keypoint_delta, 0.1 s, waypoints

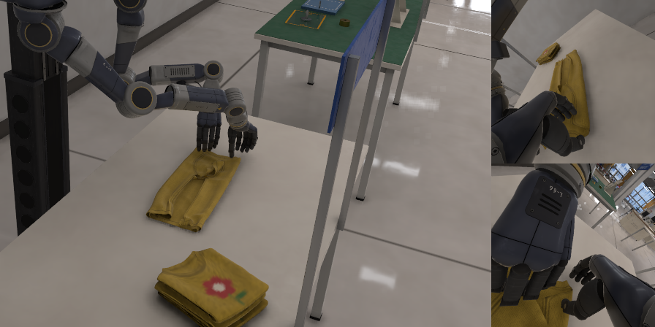R 78 1012 1830, -2 100 -6, 39 6 92, 42, tips 15 18 124, 21 75 125, 4 76 125, -13 76 122, -27 78 109. L -34 1014 1856, -1 100 -7, 0 7 100, 42, tips 15 -19 124, 21 -75 125, 4 -76 125, -13 -76 122, -27 -78 109. Base. Camera 1051, 5 50 86, 99 -11 0

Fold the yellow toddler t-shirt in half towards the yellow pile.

R500517499503500507499498499t500500500i500500500m500500500r500500500l500500500 L500515498499500508500502499t500500500i500500500m500500500r500500500l500500500 B500500500
